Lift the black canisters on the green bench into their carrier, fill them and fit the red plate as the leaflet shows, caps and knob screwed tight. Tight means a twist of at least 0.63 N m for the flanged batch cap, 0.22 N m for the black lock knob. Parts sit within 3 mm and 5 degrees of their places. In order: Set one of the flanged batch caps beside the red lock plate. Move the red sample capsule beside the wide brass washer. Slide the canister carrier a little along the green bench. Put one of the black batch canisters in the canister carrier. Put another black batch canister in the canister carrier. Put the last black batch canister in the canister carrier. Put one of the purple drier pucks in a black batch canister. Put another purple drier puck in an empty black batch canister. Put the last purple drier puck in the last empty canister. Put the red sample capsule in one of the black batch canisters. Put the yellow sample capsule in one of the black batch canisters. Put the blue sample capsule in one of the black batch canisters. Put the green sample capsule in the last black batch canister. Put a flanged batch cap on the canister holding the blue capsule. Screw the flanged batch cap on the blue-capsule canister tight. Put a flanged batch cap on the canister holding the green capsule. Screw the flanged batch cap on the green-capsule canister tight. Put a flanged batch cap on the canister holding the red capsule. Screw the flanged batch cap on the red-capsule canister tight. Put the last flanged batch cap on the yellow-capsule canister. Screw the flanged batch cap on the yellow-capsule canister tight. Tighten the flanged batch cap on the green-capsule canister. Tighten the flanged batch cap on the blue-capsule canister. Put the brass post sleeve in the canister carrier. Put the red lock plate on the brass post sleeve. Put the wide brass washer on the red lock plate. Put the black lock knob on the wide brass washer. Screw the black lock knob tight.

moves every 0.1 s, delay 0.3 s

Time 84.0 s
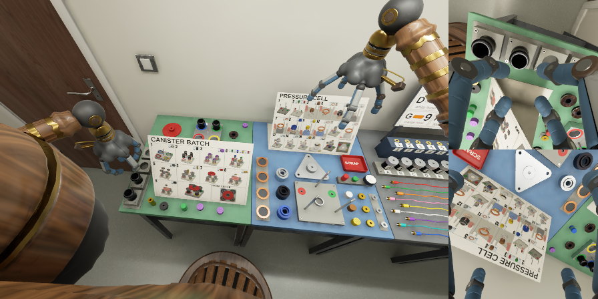C555 R606620385500600500405500531195t500390679i609500679m500609679r391500679e642590296 L399680354500600499418500557058t500539679i539500679m500461679r462500679e336582276

Le500495505
L501498498
hold
hold
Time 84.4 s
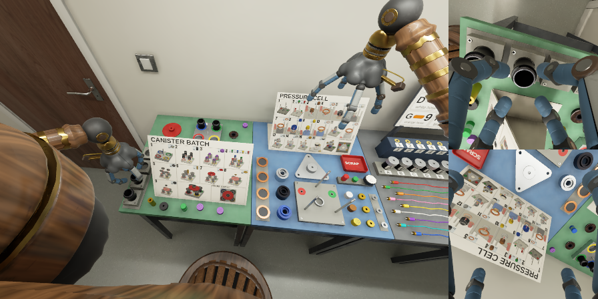C555 R606620385500600500405500531195t500390679i609500679m500609679r391500679e642590296 L398689352500600500418500558058t500539679i539500679m500461679r462500679e335577280

hold
hold
L501499500
hold
hold
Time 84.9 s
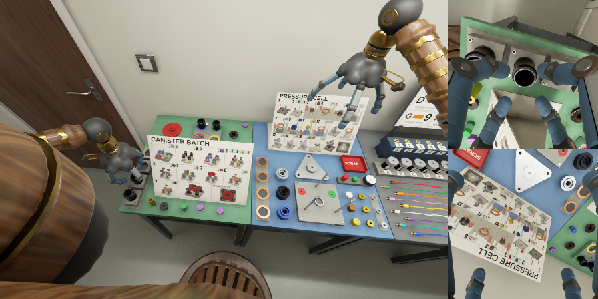C555 R606620385500600500405500531195t500390679i609500679m500609679r391500679e641591296 L398689352500600500418500558058t500539679i539500679m500461679r462500679e335577280

hold
L501509498e501498509
L501518498e502495516
L501519499e503502514
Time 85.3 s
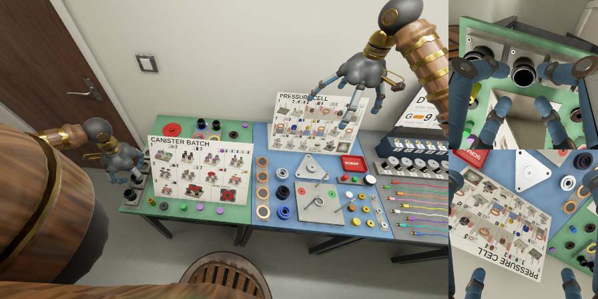C555 R606620385500600500405500531195t500390679i609500679m500609679r391500679e641591296 L398689353500600500418500557058t500539679i539500679m500461679r462500679e335577280

L500516499e503509508
L501509498e502508504
Le501504502
hold
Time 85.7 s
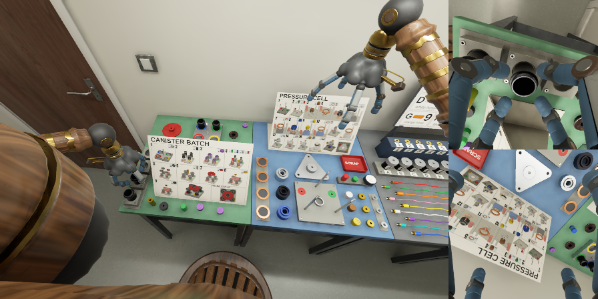C555 R606620385500600500405500531195t500390679i609500679m500609679r391500679e641590296 L398697352500600500418500558058t500539679i539500679m500461679r462500679e336577284

Lt500498500i497500500m500503500r503500500
Lt500492500i491500500m500508500r509500500
Lt500488500i488500500m500512500r512500500
Lt500488500i488500500m500512500r512500500
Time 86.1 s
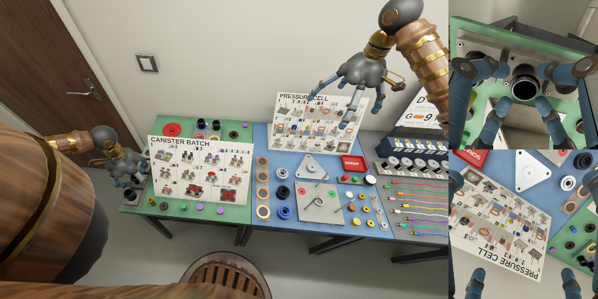C555 R606620385500600500405500531195t500390679i609500679m500609679r391500679e642590296 L399698352500600500418500558057t500538679i538500679m500462679r462500679e336578284

Lt500499499i497500498m500503498r503500498
Lt500494495i488500492m500511493r513500492
Lt500486491i478500486m500521487r523500486
Lt500483490i475500485m500523486r526500484
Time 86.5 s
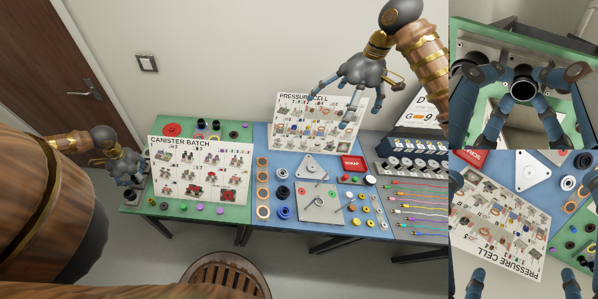C555 R606620385500600500405500531195t500390679i609500679m500609679r391500679e642590296 L398698352500600500418500557041t500530680i530500680m500470680r470500680e336578284

Lr525500485
Lm500522488r525501486
hold
hold
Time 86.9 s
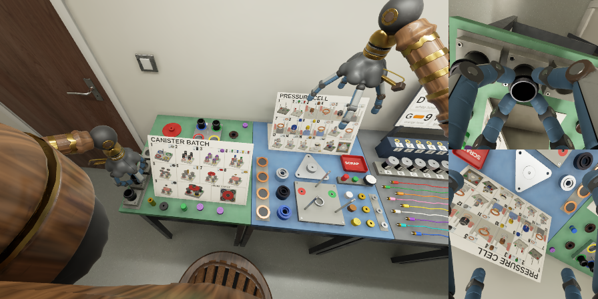C555 R606620385500600500405500531195t500390679i609500679m500609679r391500679e642590296 L399698352500600500418500557038t500529677i529500677m500472677r472500677e336578284

hold
hold
L500498498
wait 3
L501489499
L501480499
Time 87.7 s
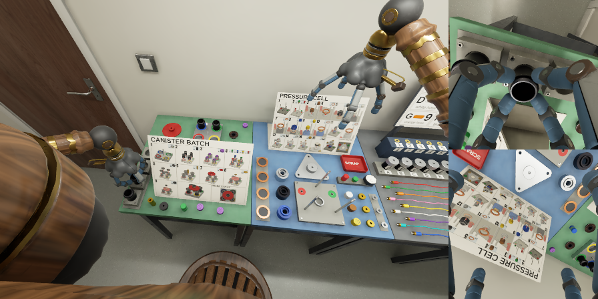C555 R606620385500600500405500531195t500390679i609500679m500609679r391500679e642590296 L398698352500600500418500557038t500529677i529500677m500472677r472500677e336578284

L500477500
L499475504
L496468516
L495464528500499500500
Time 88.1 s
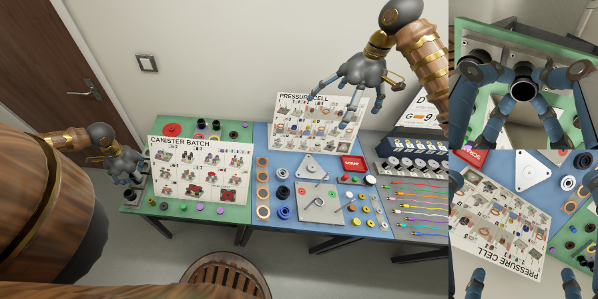C555 R606620385500600500405500531195t500390679i609500679m500609679r391500679e642590296 L398692352500600500418500557038t500529677i529500677m500472677r472500677e336573283

L498464537
L503467542500498500500i476501486m499521489r525502486e508484533
Re499498502 L510471545500498500500e512488540
L516476545500498500500e515494543
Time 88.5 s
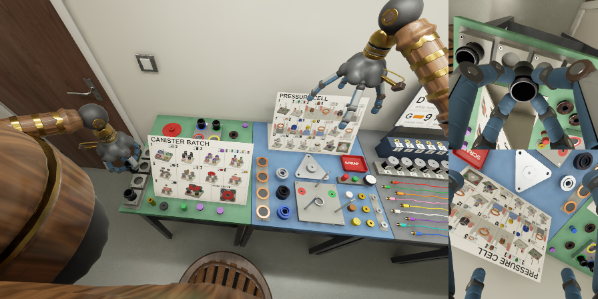C555 R606620385500600500405500531195t500390679i609500679m500609679r391500679e642590296 L397677364500600500418500557038t500529677i529500677m500472677r472500677e337565289

L523482544e517499544
L528486543501498500500e522502548
L534494540501498500500e525505549
L538500536501498500500e527509548
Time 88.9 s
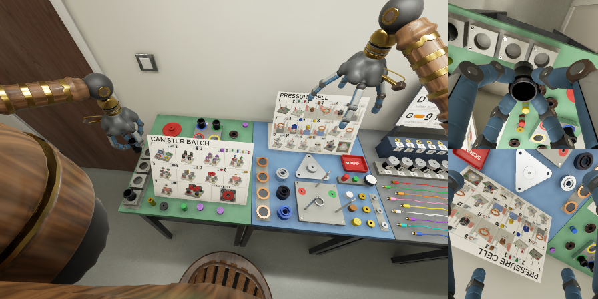C555 R606619385500600500405500531195t500390679i609500679m500609679r391500679e642590296 L403666384500600499416500554038t500530677i529500677m500472677r472501677e343560307

L542505532501498500500e530513546
L545510527501498500500e532516544
L546514522501498500500e533518540
L546516519501498500500e534519537
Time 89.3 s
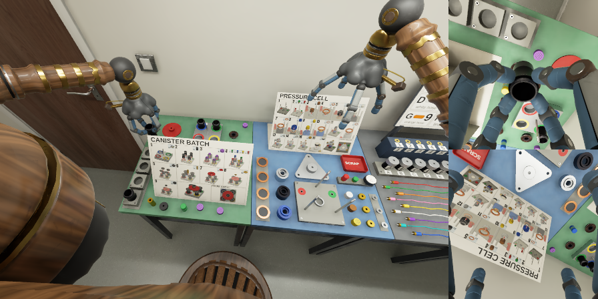C555 R606620385500600500405500531195t500390679i609500679m500609679r391500679e642590295 L420667401500600499414501551038t500530677i529500677m500472677r472501677e354564326

L547519515502498500500e535517535
L548523511501498500500
L547522510
L546523508501499500500
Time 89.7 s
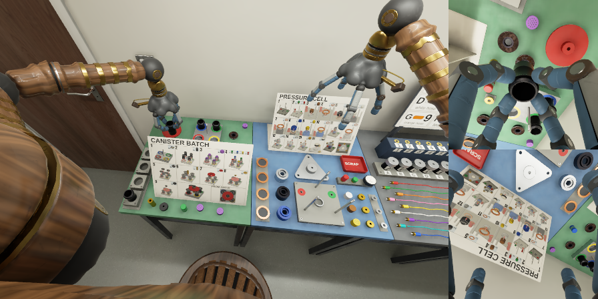C555 R605620385500600500405500531195t500390679i609500679m500609679r391500679e642590295 L440675411500600499413501549038t500530677i529500677m500472677r472501677e368571342

L540522504e534519521
L532517502501499500500e528513516
L518508500
L505502498
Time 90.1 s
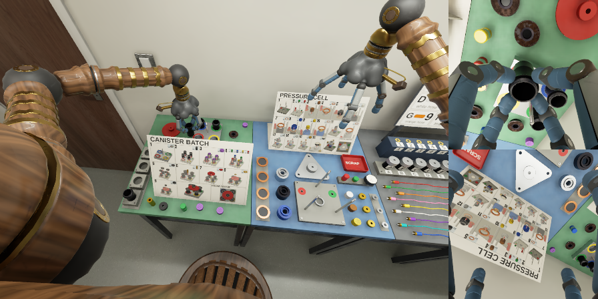C555 R605620385500600500405500531195t500390679i609500679m500609679r391500679e641590295 L460686415500600499412500547038t500530677i529500677m500472677r471501677e383580353

hold
hold
L500498499501500500500
Li476502487m500520490r525502486
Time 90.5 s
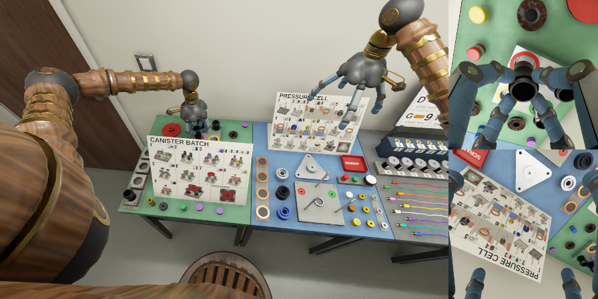C555 R605620385500600500405500531195t500390679i609500679m500609679r391500679e641590295 L464689415500600500411500546038t500530677i529500677m500472677r471501677e386582355

L500504499
L500515500
L500521500
L501520500
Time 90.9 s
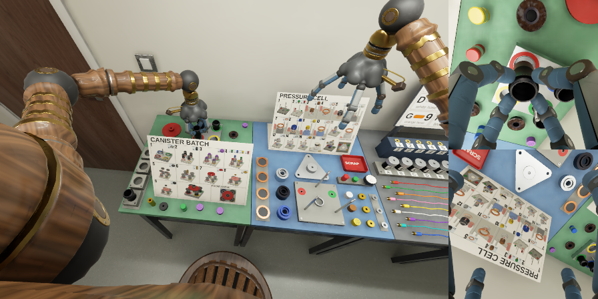C555 R605620385500600500405500531195t500390679i609500679m500609679r391500679e641590295 L464690415500600500411500546038t500530677i529501677m500472677r472501677e386582355

L500513499
L501505498
hold
hold
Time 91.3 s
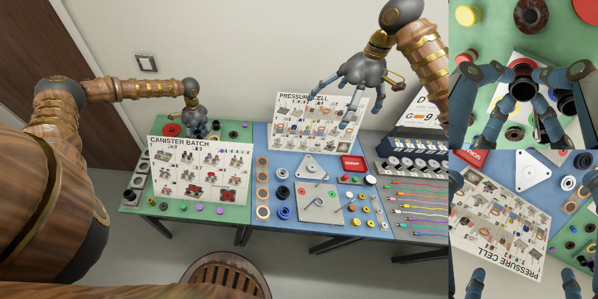C555 R605620385500600500405500531195t500390679i609500679m500609679r391500679e641590295 L464699416500600500411500546038t500530677i529501677m500472677r472501677e388588354

hold
Lt500492496i487501494m499510495r513501494
Lt500499500i499500500m500501500r501500500
Lt500501500i501500500m500499500r499500500
L500500499t500501500i501500500m500498500r499500500
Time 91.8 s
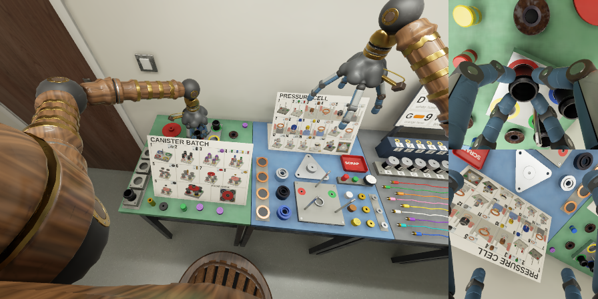C555 R605620385500600500405500531195t500390679i609500679m500609679r391500679e641590295 L464699416500600500411500546040t500531678i530501678m500471677r470501678e388588355

Lt500502499i501500499r499500499
Li502500500m500498500r498500500
Li502500500r498500500
Li501500500r499500500
L500492498t500501501i502500501m500497501r497500501e503494503
L500480498t500502502i503499501m500496501r497500501
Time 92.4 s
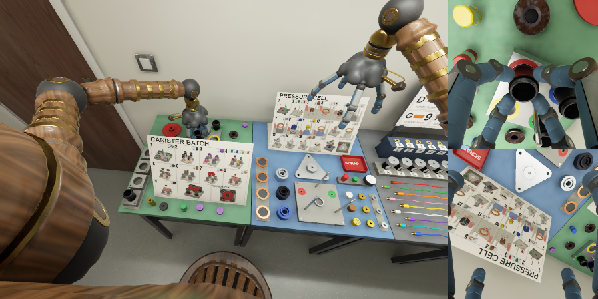C555 R605620385500600500405500531195t500390679i609500679m500609679r391500679e641590295 L464699416500600500411500546045t500533677i532501677m500469677r468501678e388589355

L497468494t500502501m500496501r497500501
L493460487500501500500t500502501i503499501m500497501
L489455482500503500500r498499500e482474493
L487454479499504500500e482471492
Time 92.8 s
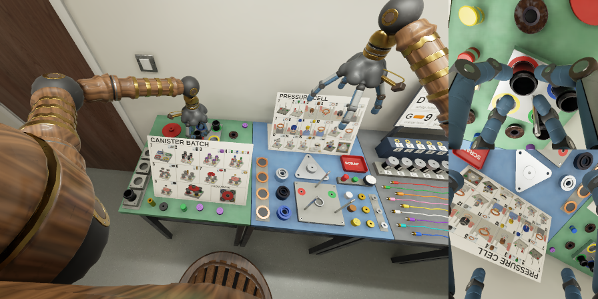C555 R605620385500600500405500531195t500390679i609500679m500609679r391500679e641590295 L464692415500600501411499546050t500535678i535500678m500465678r465501679e386584354

L486454478499504500500e482471490
L485454477499504500500m500499500e481472487
L482456475499504500500t500502500i502500500m500497500r498500500e478473483
L480458473499505500500e479475481
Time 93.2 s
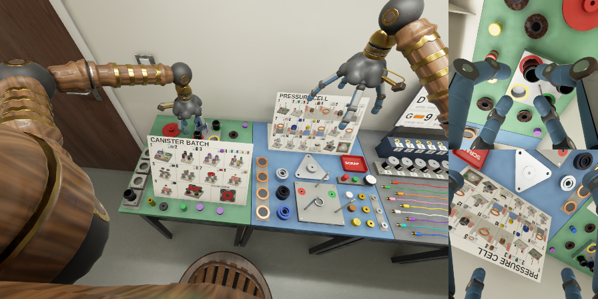C555 R605620385500600500405500531195t500390679i609500679m500609679r391500679e641590295 L458672407500600501414499551053t500536679i536500679m500464679r464500679e376570349

L478461471499506500500t500502500e477477477
L476463470499506500500e478477475
L473468467499506500500e477480471
L470472465499506500500e474482465
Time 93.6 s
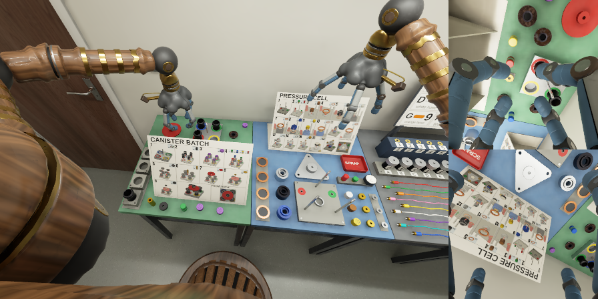C555 R605620385500600500405500531195t500390679i609500679m500609679r391500679e641590295 L449654395500600502418499557057t500538679i538500679m500462679r462500679e364558338

L468478464498506500500e475485463
L466485463499506500500e477488460
L466493461499506500500
L465500461499506500500
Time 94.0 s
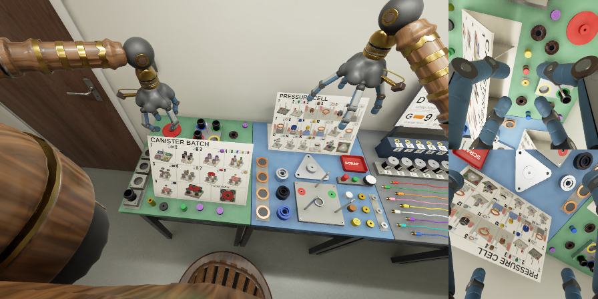C555 R605620385500600500405500531195t500390679i609500679m500609679r391500679e641590295 L436641381500600501424499564058t500539679i538500679m500461679r462500679e352549322

L466508462499506500500e480502455
L467515462499506500500e485504458
L469522464499506501500
L472527467500506501500
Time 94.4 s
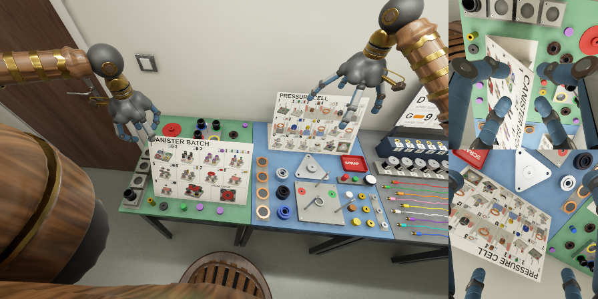C555 R605620385500600500405500531195t500390679i609500679m500609679r391500679e642590296 L421641365501600501430500571058t500539679i538500679m500461679r462500679e341547300

L475531469500506500500
L477535470500505500500e495504472
L480539472500505501500e501482491
L483541475500505501500e504473505
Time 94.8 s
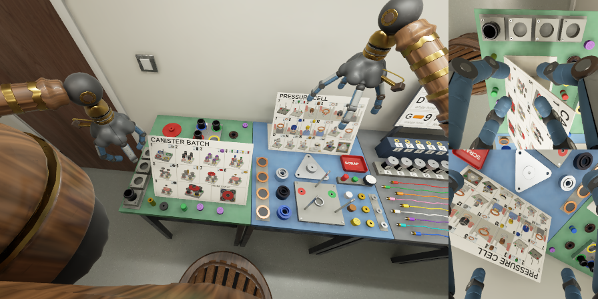C555 R606620385500600500405500531195t500390679i609500679m500609679r391500679e642590296 L408654350501600501437500578058t500539679i538500679m500461679r462500679e335553280

L486542477500504500500e507477516
L488544478500503500500e503495514
L491541481500503500500e498516505
L495536484500503500500
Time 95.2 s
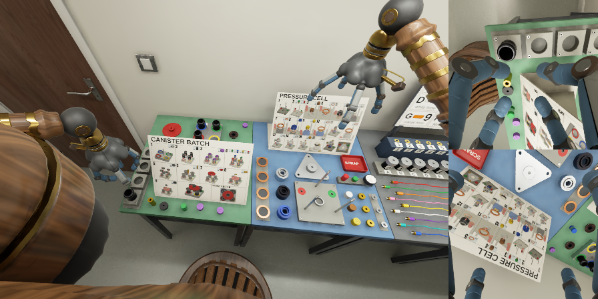C555 R606620386500600500405500531195t500390679i609500679m500609679r391500679e642590296 L400673339500600500443500582058t500539679i538500679m500461679r462500679e336544279

L496524489
L499509494
hold
hold
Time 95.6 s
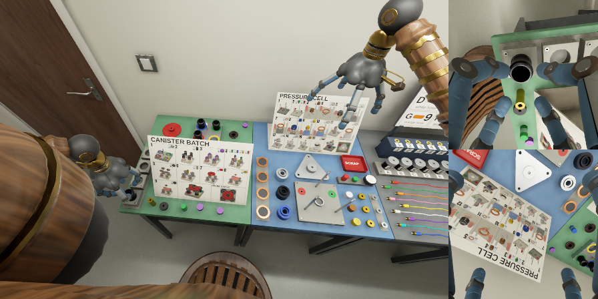C555 R606620385500600500405500531195t500390679i609500679m500609679r391500679e642590296 L397689333501600500446500584058t500539679i538500679m500461679r462500679e335553279

hold
hold
hold
L500500499
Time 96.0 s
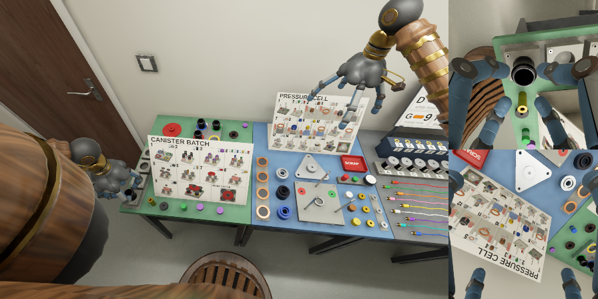C555 R606620385500600500405500531195t500390679i609500679m500609679r391500679e641590296 L396689333500600500446500584058t500539679i538500679m500461679r462500679e335553279

hold
hold
hold
L501509499
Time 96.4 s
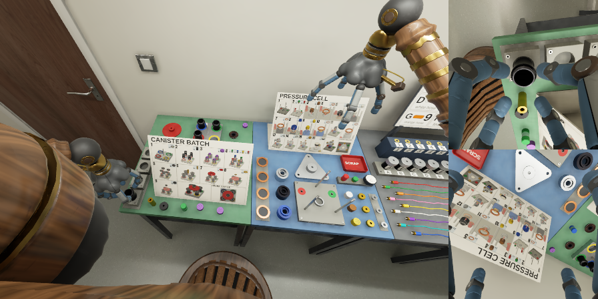C555 R606620385500600500405500531195t500390679i609500679m500609679r391500679e642590296 L396689333500600500446500584058t500539679i538500679m500461679r462500679e335553279

L500518499
L500519499
L501516499
L500508499501500501500
hold
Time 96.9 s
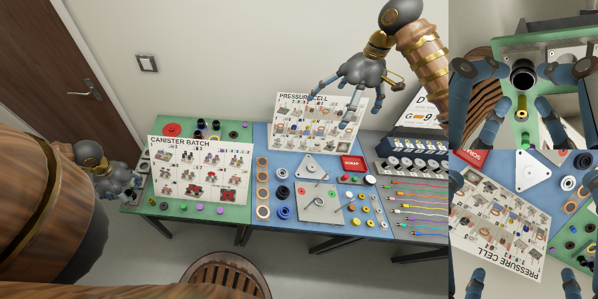C555 R606620385500600500405500531195t500390679i609500679m500609679r391500679e642590296 L396695333500600500446500584058t500539679i538500679m500461679r462500679e335559280

L501499498
Lt500497500i497500500m500502500r502500500
Lt500491500i491500500m500508500r508500500
Lt500488500i488500500m500511500r512500500
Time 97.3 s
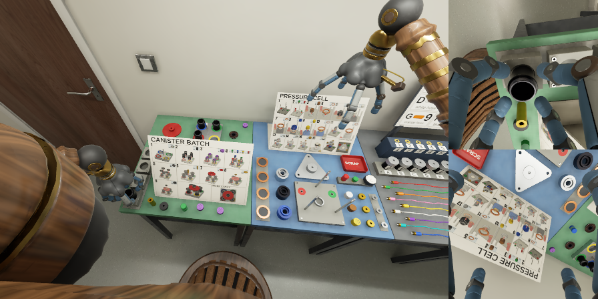C555 R606620385500600500405500531195t500390679i609500679m500609679r391500679e642590296 L396698333500600501446499584058t500539679i538500679m500461679r462500679e335561280

Lt500489500i488500500m500512500r512500500
Lt500500499i499500500m500505500r505500500
Lt500495497i492501496m500506497r506500497
Lt500487493i482501490m500516491r516500491
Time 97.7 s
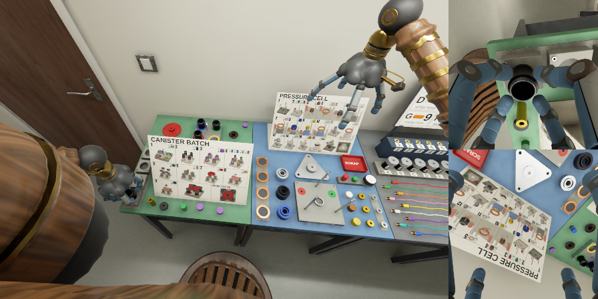C555 R606620385500600500405500531195t500390679i609500679m500609679r391500679e642590296 L396698333500600501446499584041t500530679i531500680m500469679r470500679e335561280

Lt500481491i473500486m500524487r524500486
Li474500486m500524487r524500487
Li474500486
hold
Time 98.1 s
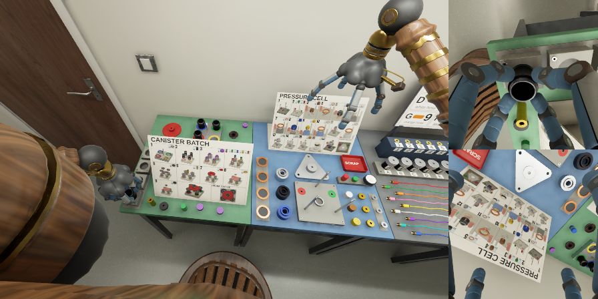C555 R606620385500600500405500531195t500390679i609500679m500609679r391500679e642590296 L396698333500600501446499584038t500529679i529500679m500471679r471500679e335562280

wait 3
L501498498
hold
hold
L501490499
L501481499
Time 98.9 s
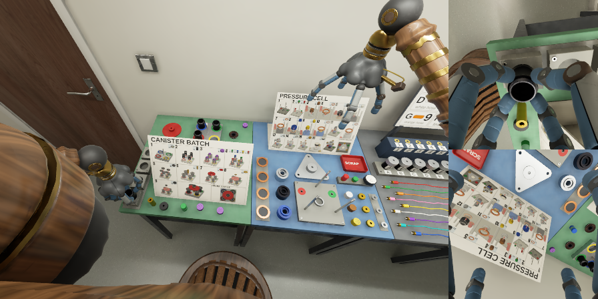C555 R606620385500600500405500531195t500390679i609500679m500609679r391500679e642590296 L396698333500600501446499584038t500528679i529500679m500471678r472500679e335562280

L502477499
L503473500t500482491i473501485m500525486r525501486
L507465503500499500500t500480489i470501483m500528484r528501484
L511457507500498500500
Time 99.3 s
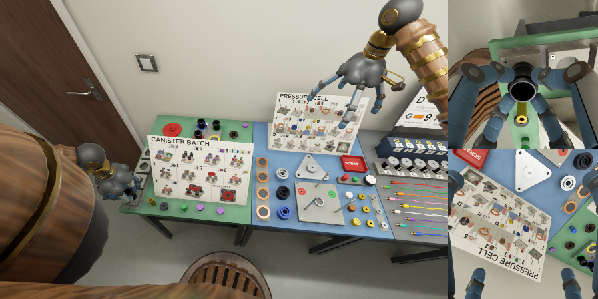C555 R606620385500600500405500531195t500390679i609500679m500609679r391500679e642590296 L397693333500600501446499584038t500528679i529500679m500471678r472500679e335556279

L515452509500497500500
L517451511499497500500
L519452512499497500500
L522453514500496499500
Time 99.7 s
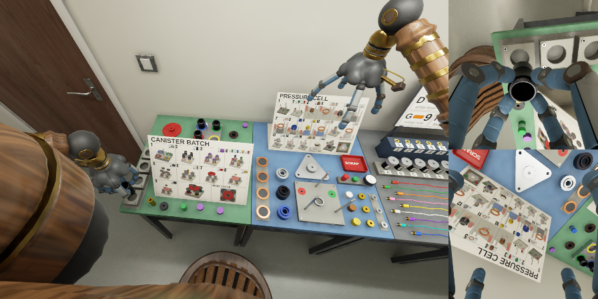C555 R606620385500600500405500531195t500390679i609500679m500609679r391500679e642590296 L400677335499600501444499583037t500528678i529500679m500471678r472500678e337541281

L524455516500496499500
L525458518500496500500
L528460521500495500500e509492522
L530463523500495499500e504508523
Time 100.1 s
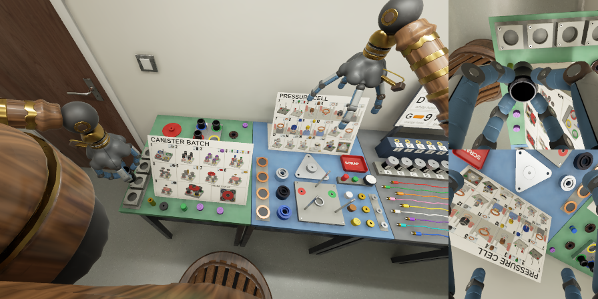C555 R606620385500600500405500531195t500390679i609500679m500609679r391500679e642590296 L409656341499600501440499580037t500528678i529500679m500471678r472500678e342527286

L532467524500495499500e502519529
L534470526500495500500e508513538
L536475528500495500500e516506545
L538479531500495500500e517515549
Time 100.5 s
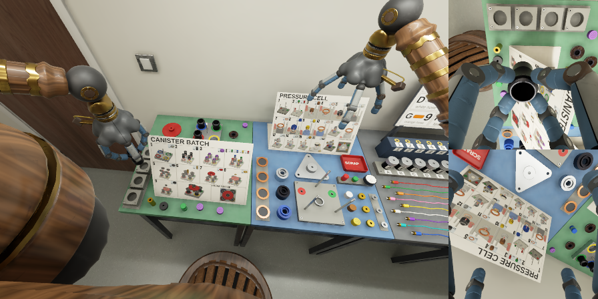C555 R605620385500600500405500531195t500390679i609500679m500609679r391500679e641590296 L421639351499600501434499575037t500528678i529500679m500471678r472500678e344527296

L540486532500495499500e520518550
L540493532500495499500e528509551
L539499532501495500500e532506550
L539505532501494500500e534509548
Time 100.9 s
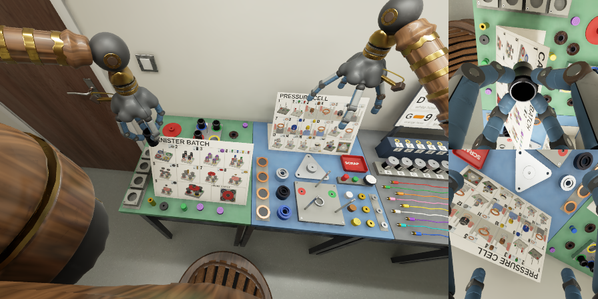C555 R606620385500600500405500531195t500390679i609500679m500609679r391500679e641590296 L437629365500600500428500569037t500528678i529500679m500471678r472500678e352532316

L538513532501494500500e535513546
L536518531501495500500e534517542
L533524529501495500500e533521538
L530530528501495499500e532524534
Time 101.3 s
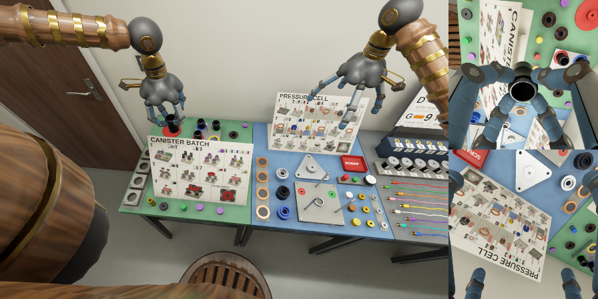C555 R605620385500600500405500531195t500390679i609500679m500609679r391500679e641590295 L455630380499600500422500563037t500528678i529500679m500471678r472500678e366535336

L527534526502496499500e531526530
L524537524502496500500e530530527
L522540522501496500500t500480490i471502484m501527485e529531524
L519542520501496500500e526532520
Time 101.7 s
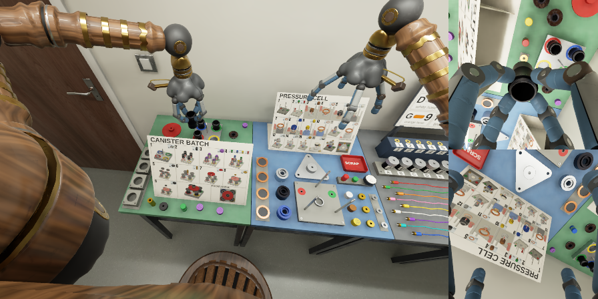C555 R605620385500600500405500531195t500390679i609500679m500609679r391500679e641590295 L469643393499600499418500557037t500528678i529500679m500471678r472500678e380545351

L516543519502496500500e525533517
L515545517502496499500e525533515
L513547516502497499500e524535512
L510546515502497500500e523534510
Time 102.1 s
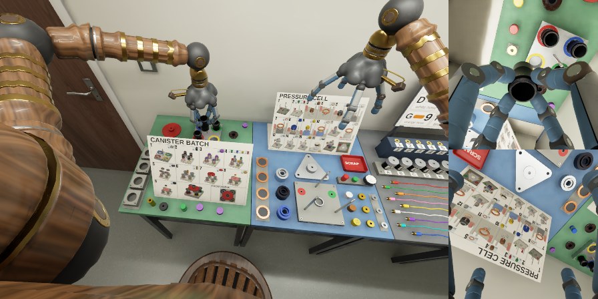C555 R605621385500600500405500531195t500390679i609500679m500609679r391500679e641590295 L479662403499600499414500551037t500528679i529500679m500471678r472500678e392559360

L507541511e520530507
L505533508e515524504
L502517504
hold
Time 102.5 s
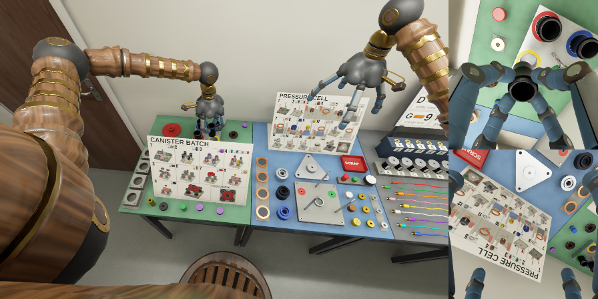C555 R605620385500600500405500531195t500390679i609500679m500609679r391500679e641590295 L484682411499600499412499547037t500528679i529500679m501471678r472500678e401572364

hold
hold
hold
hold
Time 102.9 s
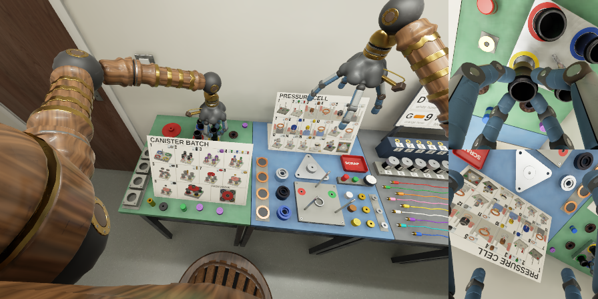C555 R605620384500600500405500531195t500390679i609500679m500609679r391500679e641590295 L486689412499600500412499547037t500528679i529500679m501471678r472500678e403575364

hold
L499499499
hold
L500498499i471500484m500527485r528502484
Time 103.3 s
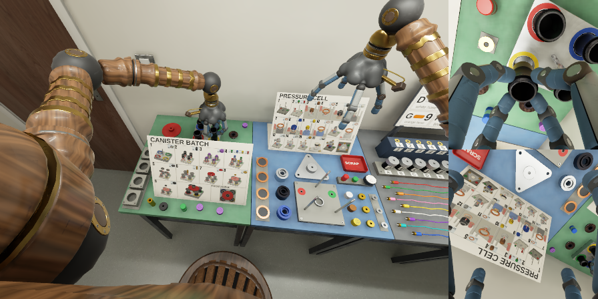C555 R605620385500600500405500531195t500390679i609500679m500609679r391500679e641590295 L485689413499600500412499547037t500528679i529500679m501471678r472500678e403575364

hold
hold
L499509499
L499519499
